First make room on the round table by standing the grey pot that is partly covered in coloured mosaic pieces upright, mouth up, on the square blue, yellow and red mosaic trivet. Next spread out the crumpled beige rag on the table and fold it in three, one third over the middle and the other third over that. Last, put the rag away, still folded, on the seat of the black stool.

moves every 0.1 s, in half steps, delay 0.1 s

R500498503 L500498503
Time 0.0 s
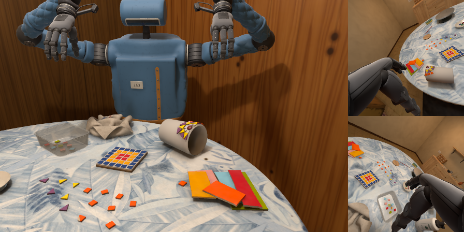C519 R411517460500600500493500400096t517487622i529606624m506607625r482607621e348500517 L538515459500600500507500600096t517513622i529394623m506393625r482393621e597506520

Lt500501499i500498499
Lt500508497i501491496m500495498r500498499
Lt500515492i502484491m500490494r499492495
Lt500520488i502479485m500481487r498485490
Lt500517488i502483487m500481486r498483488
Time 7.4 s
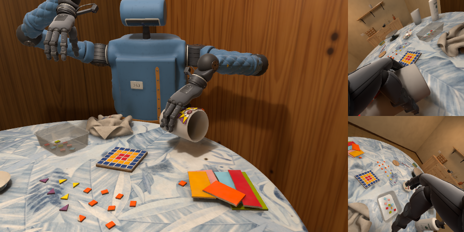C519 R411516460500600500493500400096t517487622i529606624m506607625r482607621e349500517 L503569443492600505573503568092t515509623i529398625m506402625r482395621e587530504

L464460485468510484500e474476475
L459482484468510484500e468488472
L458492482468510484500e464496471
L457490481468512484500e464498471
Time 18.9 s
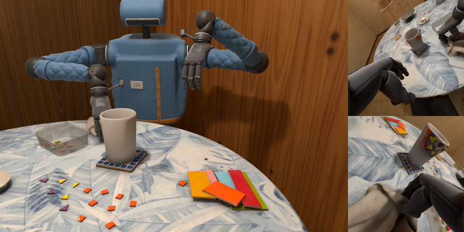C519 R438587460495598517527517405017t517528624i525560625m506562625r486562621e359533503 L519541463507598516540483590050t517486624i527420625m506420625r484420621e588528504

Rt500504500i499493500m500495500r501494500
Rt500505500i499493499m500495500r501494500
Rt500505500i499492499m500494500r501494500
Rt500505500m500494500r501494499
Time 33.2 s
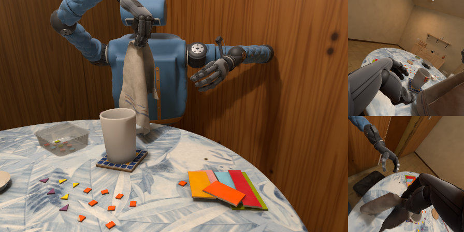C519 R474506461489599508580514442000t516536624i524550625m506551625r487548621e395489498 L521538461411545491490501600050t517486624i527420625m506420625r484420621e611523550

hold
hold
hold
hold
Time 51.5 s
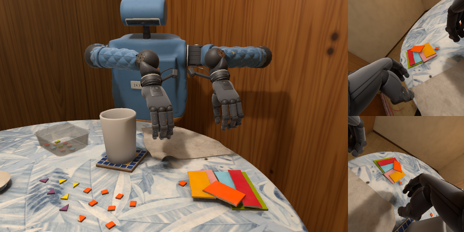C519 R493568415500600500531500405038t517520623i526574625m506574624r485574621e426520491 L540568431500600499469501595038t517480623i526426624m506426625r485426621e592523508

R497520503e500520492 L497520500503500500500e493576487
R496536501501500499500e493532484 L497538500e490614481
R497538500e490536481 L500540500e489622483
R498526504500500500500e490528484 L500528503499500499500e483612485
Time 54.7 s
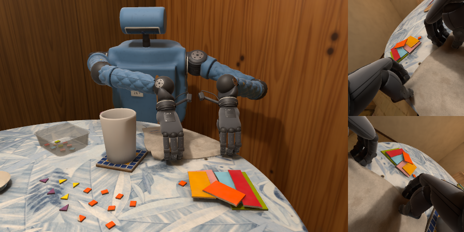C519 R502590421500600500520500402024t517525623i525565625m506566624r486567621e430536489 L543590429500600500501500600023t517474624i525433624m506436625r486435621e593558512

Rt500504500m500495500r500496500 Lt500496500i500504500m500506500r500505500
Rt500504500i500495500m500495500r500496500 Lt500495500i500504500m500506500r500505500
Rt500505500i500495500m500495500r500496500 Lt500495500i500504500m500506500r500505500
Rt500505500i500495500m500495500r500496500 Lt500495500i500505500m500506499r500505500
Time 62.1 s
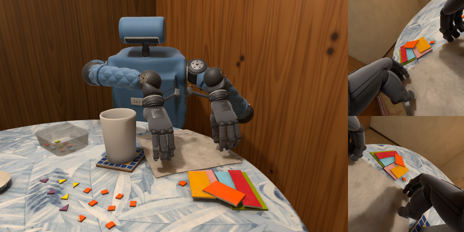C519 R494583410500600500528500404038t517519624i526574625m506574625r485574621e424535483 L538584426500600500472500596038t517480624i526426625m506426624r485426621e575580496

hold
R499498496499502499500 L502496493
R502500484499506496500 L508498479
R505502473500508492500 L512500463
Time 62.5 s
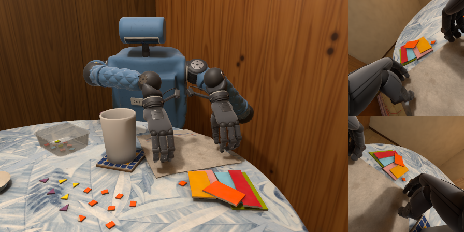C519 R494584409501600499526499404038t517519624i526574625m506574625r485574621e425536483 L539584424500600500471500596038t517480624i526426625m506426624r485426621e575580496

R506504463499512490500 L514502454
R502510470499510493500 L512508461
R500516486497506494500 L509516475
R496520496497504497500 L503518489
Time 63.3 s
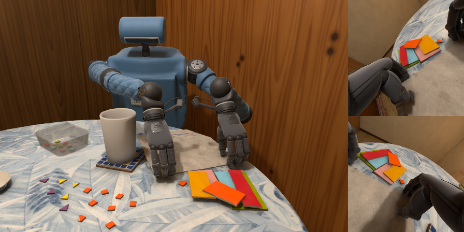C519 R496590400507600498518497402038t516519624i526574625m506574625r485574621e439542488 L542590414500600500472500596038t517480624i526426625m506426624r485426621e573581495

Rt500501500i500499500m500499500r500499500 Lt500499500i500502500m500501500r500501500
R496502507t500505500i500495500m500495500r500495500 L499498501t500495500i499506500m500504500r500505500
hold
Ri500495500m500495500r500495500 Li499506500m500504500r500505500
Rt500505500i499495500m500495500r500495500 Lt500496500i499506500m500504500r500505500
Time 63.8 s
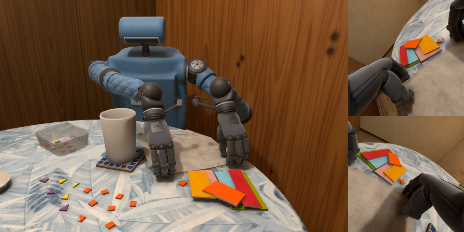C519 R496590401507600499518497402031t516522624i526570625m506570625r485570621e438543487 L542590414500600500472500596030t517477624i525431625m506429624r485430621e573581495

Rt500505500i500495500m500495500r500495500 Lt500496500i499506500m500504500r500505500
Rt500505500i499495500m500495500r500495500 Lt500495500i499507500m500504500r500505500
Rt500505500i499494500m500495500r500495500 Lt500495500i499507500m500504501r500505500
Rt500505500i499494500m500495500r500495500 Lt500495500i499507500m500504501r500505500
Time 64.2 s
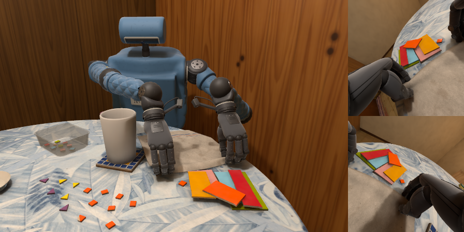C519 R495590401507600499518497402022t517526624i525564625m506564625r486564621e438543487 L542590414500600500472500596020t517473624i525439625m506434624r486436621e573581495

Rt500506500i499494500m500495500r500495500 Lt500495500i499507499m500505500r500505500
Rt500506500i499494500m500495500r500495500 Lt500495499i499507499m500506499r500505500
Rt500506500i499494500m500495500r500495500 Lt500494500i499507500m500506500r500505500
Rt500507499i499494499m500495500r500495500 Lm500505500r500505500
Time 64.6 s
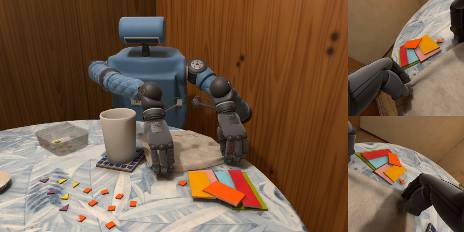C519 R496590401507600499518497402010t517531624i524557625m506558625r486558621e438543487 L542590414500600500472500596008t517468624i524447625m506440625r486442621e573581495

Rt500507499i499493499m500495500r500495500 Lt499495500i500505499m500505500r500505500
Rt500507499i499493499m500495500r500495500 Lt499493500m500506500r500505500
Rt500502500m500495500r500495500 Lt500497499m500506500r500505500
Rm500494499r500495500 Lt500497499i500502500m500506500r500505500
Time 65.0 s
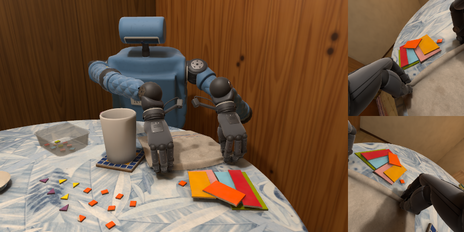C519 R496590401507600498518497402003t517534624i524552625m506553625r487552621e438543487 L542590414500600500472500596003t517467625i524448625m506446625r487448621e573580495

Rt501513496i499492497m500497498 Lt500492498i500503499m500502499
Rt503527490i499485494m500494496 Lt502478493i499511496m500504497
Rt505538483i498479490m500491494 Lt504466486i499517492m500507495
Rt505538482i498478489m500489494 Lt505459481i498521490m500510494
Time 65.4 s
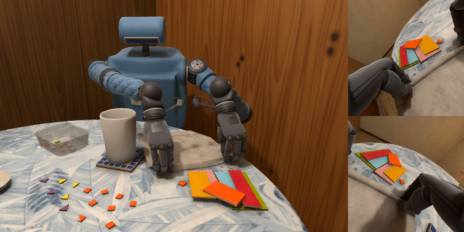C519 R496590401507600498518497402000t517534624i524551625m506551625r487548621e438543487 L542590414500600500472500596001t517466625i524449625m506449625r487452621e573580494

R494492506 L499490501
R494476506 L499474501t505462481
R494460506 L499460501t505462481i498523489
R496452507t505537482 L498450504497500500500m500511494
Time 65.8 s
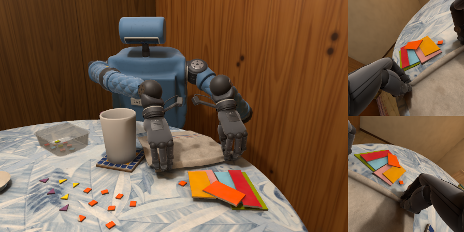C519 R495587400507600499518497402000t517535624i524551625m506552625r487548621e438541487 L542587414500600500472500596000t517464624i524448626m506448625r487452621e573580494

R496446510499498501500i498477489 L498444507496500498500
R497438511496496504500 L497436506496500498500
R493432510494496503500 L497432506496500498500
R494432511494494503500 L497432506493500498500
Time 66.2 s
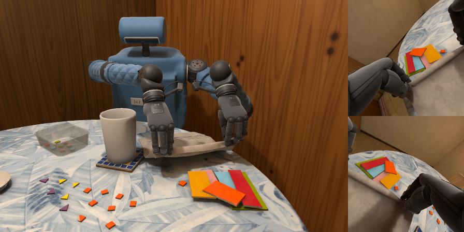C519 R496575401505600497520496402000t516535624i524551625m506552625r487548621e439536488 L542574414501600497472503596000t517463624i524448626m506448625r487452621e572575490

R494442511496496504500 L497442506
R494454511497496503500 L500452506496500498500
R496472510 L500470503
R493488507
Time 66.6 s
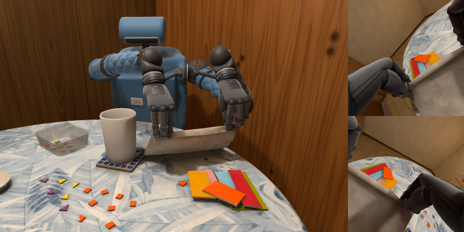C519 R495563401504600494523493403000t517535624i524551625m506552625r487548621e440529490 L542563415502600493472507596000t517463624i524448626m506448625r487452621e571569487

hold
hold
L498496504
hold
R494514508499498501500 L496512504
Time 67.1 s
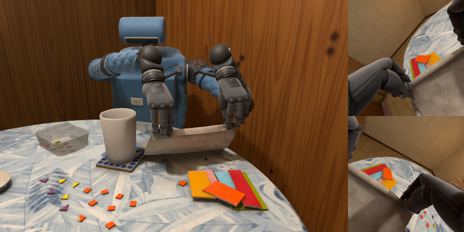C519 R495563401504600494523493403000t517535624i524551625m506552625r487548621e440529490 L542563415502600493472507596000t517463624i524448626m506448625r487452621e571568487

R493536510 L494536506
R488556514500496503500 L493556510e514534523
R488568522500494503500 L491568520500502500500
R487566532497496500500 L488564531496502498500
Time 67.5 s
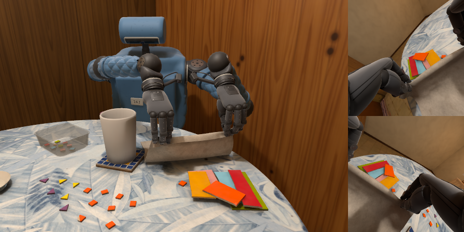C519 R494570403502600494525493403000t517535624i524551625m506552625r487548621e432531486 L541570416502600493472507596000t517463624i524448626m506448625r487452621e573573490

R484556541493498498500e427530479 L486552538492500497500
R485542542489498497500e434532483 L486540541489500497500
R488534539487500495500e449536488 L491534537487500495500
R492522527490500496500t504533484i498481491m500491495r500502500e466532494 L494524525489500497500t504467484i498520491m500508495r500498500
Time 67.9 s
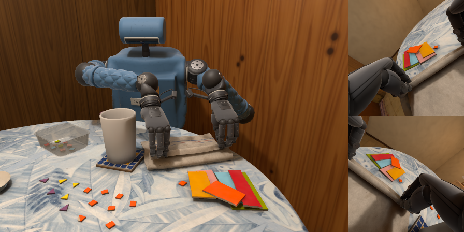C519 R492583410503599488527488405000t517535624i524551625m506552625r487548621e416537481 L538583423503599488473513595000t517463624i524447626m506448625r487452621e577582498

R495508513t502516493i500498498m500502498r499510501 L495510513t502484493i500505497m500497498r499489501
Rt500494499i501512500m500512500r499515501 Lt500507499i501488500m500488500r499485501
Rt500486500i502517500m500516500r498517500 Lt500515500i501487499m500484500r498483500
Rt500483501i502518500m500516500 Lt500517500i502482499m500484500
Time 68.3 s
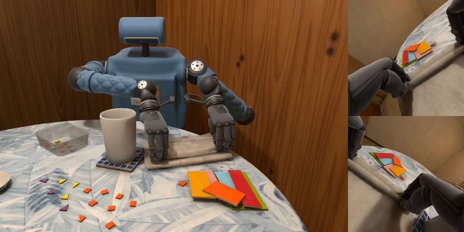C519 R491587413505599483527483405003t517537623i524556625m506556624r487556622e411540480 L538587426505598483473518595003t517463623i524444626m506443624r487443622e579585502

Rt500489500i501512499r499509499 Lt500512500i501488499m500490500r499491499
Rt500496500i500504499m500504500 Lt500504500i501494500m500496500
Rt500501500 Li500499500
Rt500501500i500499500 Lt500499500i500501500m500501500
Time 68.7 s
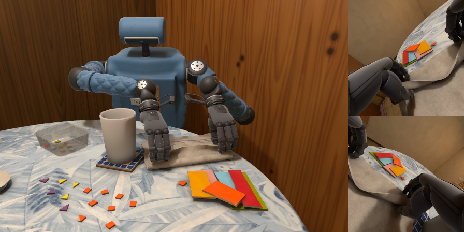C519 R491587413505599484527483405034t517522623i526572625m506572624r485570621e411540480 L538587426505598483473518595034t517479623i526428624m506428624r485430621e579585502

Rr500501500
R497494511 L496494510503500500500
R492490527504500502500 L492488524506500500500
R486482541508500503500t500497500i500503500m500503500r500503500 L486480541508500503500t500503500i500498500m500497500r500497500
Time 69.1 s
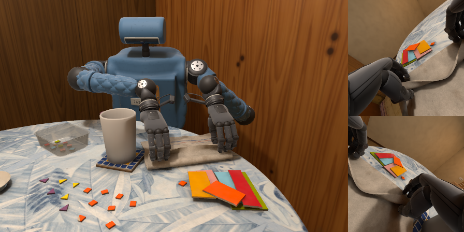C519 R491586414505599484527484405032t517523623i526571624m506571625r485571621e411540480 L537586427504599484473516595033t517478623i526429624m506429624r485429621e579585502

R482476553511500503500 L483476555511500503500e502488493
R480472563511500503500i500502500m500502500 L480472563511500503500t500502500i500498500r500497500e514470492
R477468572511500503500 L476468570511500503500e526450492
R477468577511500503500 L474466574511500503500e535426494
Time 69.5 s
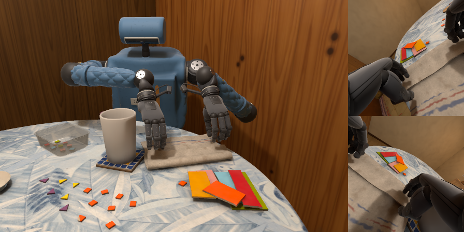C519 R487581427502600492527491404038t517520623i526574625m506574625r485574621e405536481 L534581440502600492473509596037t517480623i526427624m506426624r485426621e580581501

R477466577511500503500 L473464576511500503500e543408495
R480470569508500503500 L479470567508500503500e534414498
R483476552507500502500 L483478552507500502500e521438499
R489484532 L489484532e510462499
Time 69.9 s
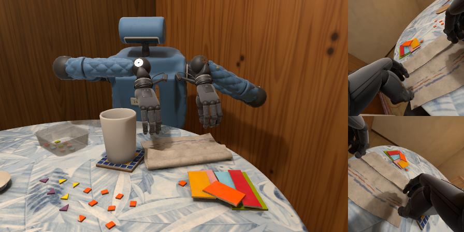C519 R483575442501600498527498404038t517520623i526574625m506574625r485574621e398530482 L529575455501600498473503596038t517480623i526426624m506426624r485426621e589564500

L494490514504500502500
R498496504501500501500
hold
hold
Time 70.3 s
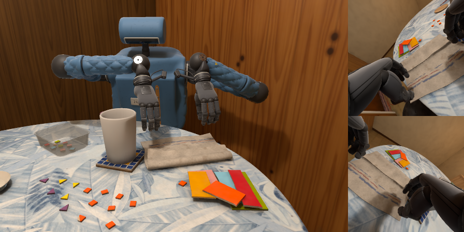C519 R482574445500600500527500404038t517520623i526574625m506574625r485574621e397529482 L528574458500600500473500596038t517480623i526426624m506426624r485426621e590559500

hold
R499498501
R500498500
hold
hold
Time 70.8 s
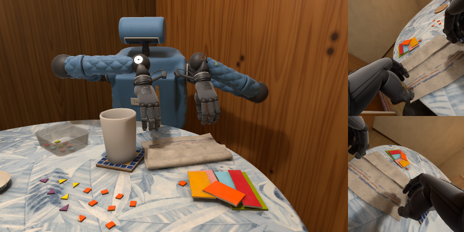C519 R482574445500600500527500404038t517520623i526574625m506574625r485574621e397529482 L528574458500600500473500596038t517480623i526426624m506426624r485426621e590559500

hold
R498514504 L498514504e510498510
R498532507 L498532507e518494519
R498542507 L500542506499502499500e521496522
R498546507 L500544506e515498519
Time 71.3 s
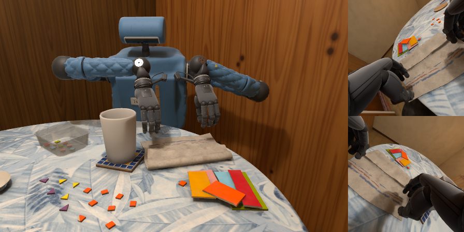C519 R482578445500600500527500404038t517520623i526574625m506574625r485574621e397530482 L528578458500600500473500596038t517480623i526426624m506426624r485426621e592558502

R498540504 L498538504e510504513
R498530504 L497528503
R497524503 L500524503
R497522503 L500522503
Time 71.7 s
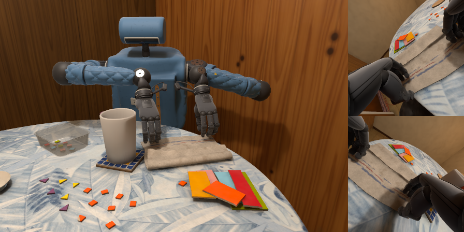C519 R482587446500600500527500404038t517520623i526574625m506574625r485574621e397535481 L528587459500600500474500596038t517480623i526426624m506426624r485426621e594558505

R500512503 L499512501
R500502503 L497502503
hold
Rt500503500i500498500m500498500r500497500 Lt500497500i500502500m500502500r500503500
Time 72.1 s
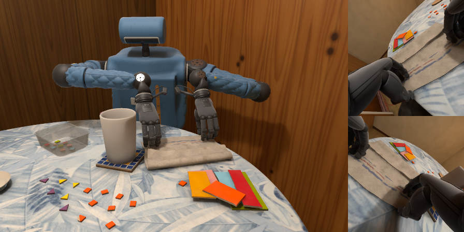C519 R482590446500600500527500404038t517520623i526574624m506574624r485574621e397537481 L528590459500600499473501596037t517480623i526426624m506426624r485426621e595560506

Rt500505500i500496500m500495500r500495500 Lt500495500i500504500m500504500r500505500
Lt500495500
Rt500504500i500496500m500496500r500495500 Lt500496500i500504500m500504500r500505500
Rt500504500i500496500m500496500r500495500 Lt500496500i500504500m500504500r500505500
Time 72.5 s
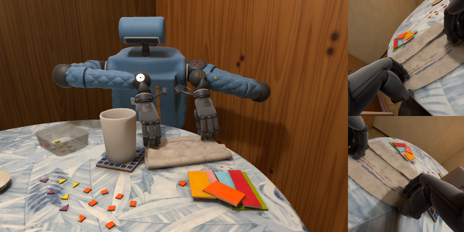C519 R482590446500600500527499404030t517524623i526571624m506570624r485570621e397537481 L528590459500600499473501596030t517476623i526429624m506429624r485430621e595560506

Ri500496500m500496500r500495500 Li500504500m500504500r500505500
Rt500503500i500496500m500496500r500495500 Lt500496500i500504500m500504500r500505500
Rt500503500i500496500m500496500r500495500 Li500504500m500504500r500505500
R497500503t500504500i500496500m500496500r500495500 Lt500496500i500504500m500504500r500505500
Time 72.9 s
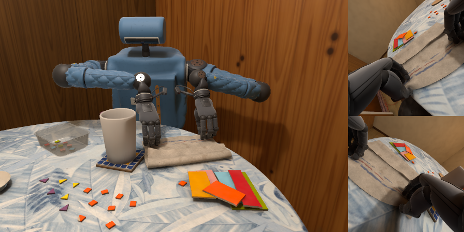C519 R482590446500600500527499404022t517528623i525567624m506565624r486563621e397537481 L528590459500600499473501596021t517472624i525434624m506434624r486436621e595560506

Rt500504500i500496500m500496500r500495500 Lt500496500i500504500m500504500r500505500
Rt500504500i500496500m500496500r500495500 Lt500496500i500504500m500504500r500505500
Rt500504500i500496500m500496500r500495500 Lt500496500i500504500m500504500r500505500
Rt500504500i500495500m500496500r500495500 Lt500496500i500504500m500504500r500505500
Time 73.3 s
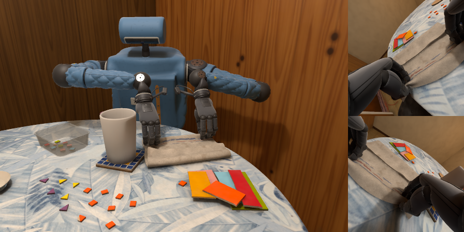C519 R482590446500600500527500404013t517532624i525562625m506560624r487557621e397537481 L528590459500600499473501596012t517468624i525438625m506439624r486442621e595560506

Rt500504500i500495500m500496500r500495500 Lt499496500i500505500m500504501r500505500
Rt500504500i500495500m500496500r500495500 Lt499496500i500505500m500504501r500505500
Rt500505500i500495500m500496500r500495500 Lt500495500i500505500m500504500r500505500
Rt500505500i500495500m500496500r500495500 Lt500495500i499505500m500506500r500505500
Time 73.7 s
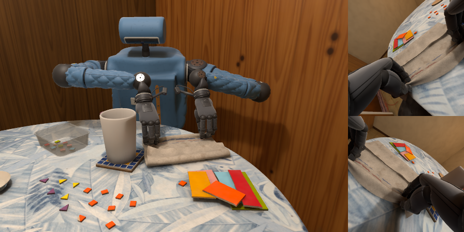C519 R482590446500600500527500404004t517536624i524557625m506556624r487551621e397537481 L528590459500600499473501596004t517464624i524443625m506443625r487448621e595560506

Rt500506500i499494500m500496501 Lt500494500i499506500m500506500
Ri499493499m500495500 Li499508499m500506499
Rt500503499i500497499m500494500 Lt500497499i499508498m500505499
Rt501512496i499492497m500497498 Lt502481494i499512496m500507497
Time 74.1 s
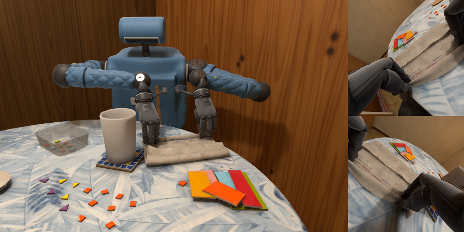C519 R482590446500600500527499404002t517535625i524554626m506553626r487547621e397537481 L528590459500600499473501596001t516464625i524446626m506447626r487453621e595560506

Rt502526490i499485494m500493496 Lt504468487i498519492m500510495
Rt504538483i498478491m500490494 Lt506459480i498524489m500512493
Rt505541480i498476489m500489494
R497500503 L499500501
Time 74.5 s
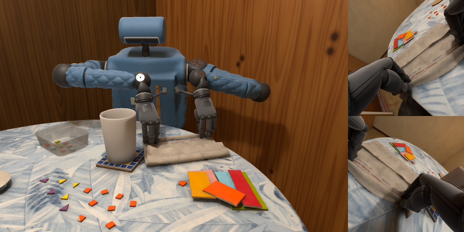C519 R482590446500600500527500404000t516537625i524552625m506552625r487547621e397537481 L528590459500600499474501596000t516462625i524447626m506448626r487453621e594560506

R497490503 L499490501
R497478503 L500478503t506461480
R499470501 L500468503
R499468501 L499468501
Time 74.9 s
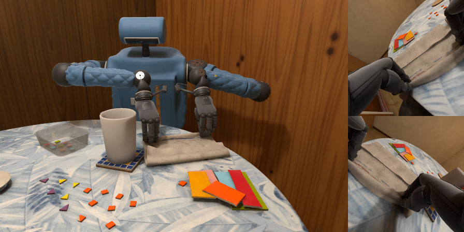C519 R482587446500600500527500404000t516538625i524552625m506552625r487547621e397536481 L528587459500600500474500596000t516462625i524447626m506448625r487453621e594559506

R497480503 L499480501
hold
hold
R499496501
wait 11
R502484487500502500500 L505482485500502500500
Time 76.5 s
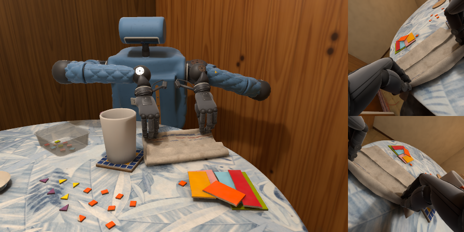C519 R482584446500600500527500404000t516538625i524552625m506552625r487547621e397534481 L528584459500600500474500596000t516462625i524447626m506448626r487453621e594557505

R505470470500504500500 L509468466501504501500
R511466454503504500500 L512466449504504502500
R514470439507504502500 L516472435507504502500
R516484430511502503500 L517482425511502503500
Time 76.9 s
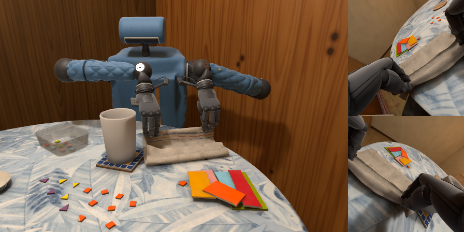C519 R484579440500600501525501403000t516538625i524552625m506552625r487547621e400532481 L530579452500600501475498597000t516462625i524447626m506448625r487453621e593556504

R517498428514500503500 L517498425514500503500
R514512437517500503500 L516512435514500503500
R511522448515500505500 L512522449515500505500e479502478
R509530461514500503500 L508528462515500505500
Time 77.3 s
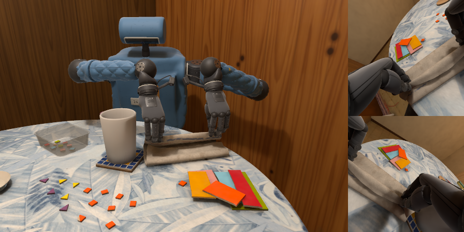C519 R488579424497599513524513404000t516538625i524552625m506552625r487547621e414533481 L534579436497599512476487596000t516462625i524447626m506448625r487453621e589556498

R506530472511500503500t506538481i498478489r500501500 L506530472511500503500i498523489
R500518486507500502500t504527488i499487494m500496497r499506501 L503518486507500502500t504473488i499512495m500505496r499494501
Rt502504496i501505499m500509499r498517502 Lt502497496i500496498m500491499r499487501
Rt501487499i501516500m500518500r498519501 L497496503t501515499i502484499m500486499r498479500
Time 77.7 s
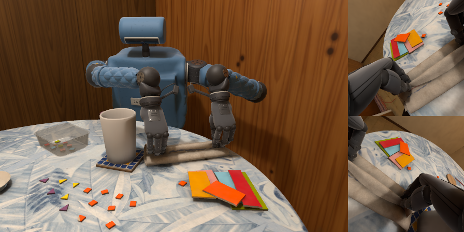C519 R489585418495597523524523406000t516538624i524553626m506553625r487549621e428537484 L536585429494597522477477595000t516461625i524447626m506447625r487452621e586557495

Rt501483499i502518499m500516500r498519500 Lt501518499i502483499m500487499
Rt500482500i502517498m500512500r499510499 Lt501519500i502483499m500487500r499490499
Rt500492500i501507499m500504500r500505499 Lt500508500i501493500m500493500r500495500
Rt500498500i500501500r500501499 Lt500501500i500499500r500497500
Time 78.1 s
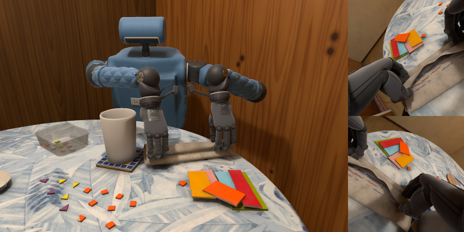C519 R489585417495597522524523406030t517524623i526571624m506570624r485571622e428537484 L536585429494597522477477595029t517477623i526429625m506432624r486432621e586557495

R499496501t500501501i500498501 L499494499499500499500
R500490486493500498500t500506500i500501500r500497500 L503488483493500498500i500502500
R506478472486500497500t500511499i500499500m500498500 L508480468487500498500
R506462469483500497500t500499500m500499500r500501500 L508472462485500495500
